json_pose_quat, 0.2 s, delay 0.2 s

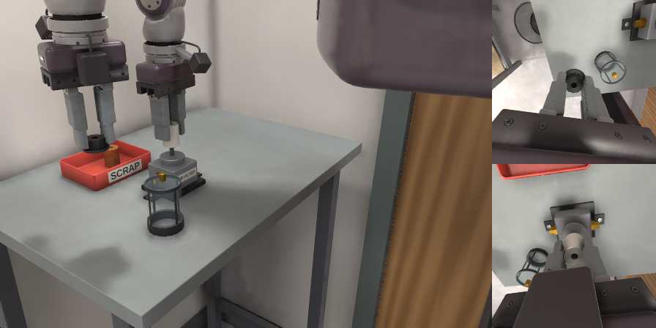R 441 -169 113, 0 0 -100, -23 -97 0, 29. L 448 26 172, 0 0 -100, -59 -81 0, 25. Base. Camera 81 495 389, 28 -86 -42, -95 -32 1
{"right": {"position": [0.441, -0.169, 0.113], "rotation": [0.002, -0.993, 0.118, 0.002], "gripper": 0.029}, "left": {"position": [0.448, 0.026, 0.172], "rotation": [0.001, -0.951, 0.310, 0.002], "gripper": 0.025}, "base": [0.000, 0.000, 0.000]}

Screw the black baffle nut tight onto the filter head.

{"right": {"position": [0.441, -0.170, 0.089], "rotation": [0.002, -0.993, 0.117, 0.001], "gripper": 0.024}, "left": {"position": [0.449, 0.026, 0.172], "rotation": [0.001, -0.951, 0.310, 0.003], "gripper": 0.000}}
